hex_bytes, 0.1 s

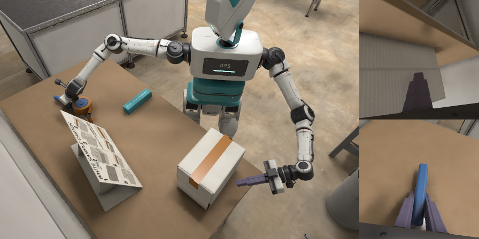R -654 1055 959, -54 80 27, 45 0 89, 22. L 282 947 418, -90 44 -2, 2 -1 -100, 0. Base. Camera 1853, 2 78 63, 100 -3 0

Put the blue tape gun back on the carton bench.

8068148058007F27F9848800800800800800800FF8800800800
